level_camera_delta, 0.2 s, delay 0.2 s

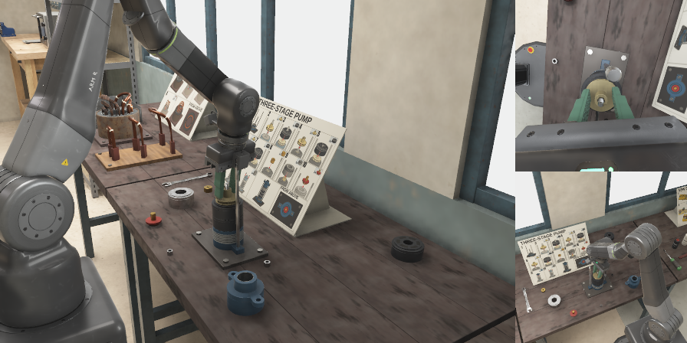R -73 456 1033, -14 98 13, 70 0 71, 34. Base. Camera 606, 0 37 93, 100 0 0

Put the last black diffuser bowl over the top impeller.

R500482499 B500500500
